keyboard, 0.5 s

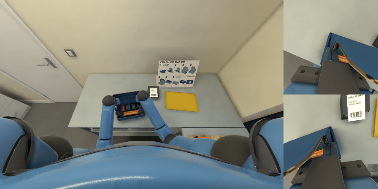R -3 727 393, -5 93 36, 100 4 4, 6. L -219 726 356, -7 93 36, 95 -4 30, 6. Base. Head 0 58. Camera 904, 0 85 53, 100 0 0

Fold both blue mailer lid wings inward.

R> d2 f13 s14 i9 j2 x1 L> d3 f14 s14 i9 j2 x2
